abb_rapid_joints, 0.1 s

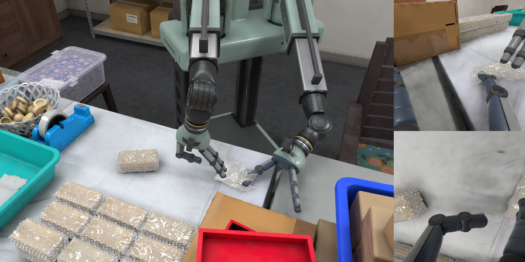R joints 24 83 97 -10 -85 -79, 494 -416 25, -10 -14 -99, 56 81 -17, 58, tips 0 28 107, 12 102 129, -12 104 128. L joints -23 68 184 84 -45 -20, 645 -262 21, 32 -89 -33, -95 -29 -13, 126, tips 0 46 153, 12 -104 128, -12 -103 129. Torso joints 554. Camera 1093 -623 692, -71 28 -65, 37 93 -1
T_ROB_R: MoveAbsJ [24.3,83.5,97.1,-9.8,-85.3,-78.6], vmax, fine, tool0;
T_ROB_R: g_MoveTo 57.9;
T_ROB_R: Set_thumb [0.0,28.1,107.4];
T_ROB_R: Set_index [11.5,102.4,128.7];
T_ROB_R: Set_middle [-11.5,103.8,127.7];
T_ROB_L: MoveAbsJ [-22.5,68.4,183.8,83.8,-44.7,-19.6], vmax, fine, tool0;
T_ROB_L: g_MoveTo 126.1;
T_ROB_L: Set_thumb [0.0,45.6,152.9];
T_ROB_L: Set_index [11.5,-103.6,128.3];
T_ROB_L: Set_middle [-11.5,-102.7,129.1];
Set_torso [554.5];

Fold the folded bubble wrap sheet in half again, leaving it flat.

T_ROB_R: MoveAbsJ [23.9,82.7,94.5,-11.5,-86.4,-72.6], vmax, fine, tool0;
T_ROB_R: g_MoveTo 43.6;
T_ROB_R: Set_thumb [0.0,28.2,107.3];
T_ROB_R: Set_index [11.5,98.7,131.7];
T_ROB_R: Set_middle [-11.5,98.8,132.0];
T_ROB_L: MoveAbsJ [-22.6,68.3,184.1,83.5,-44.3,-20.1], vmax, fine, tool0;
T_ROB_L: g_MoveTo 125.6;
T_ROB_L: Set_thumb [0.0,45.8,152.9];
T_ROB_L: Set_index [11.5,-103.2,128.9];
T_ROB_L: Set_middle [-11.5,-104.6,127.2];
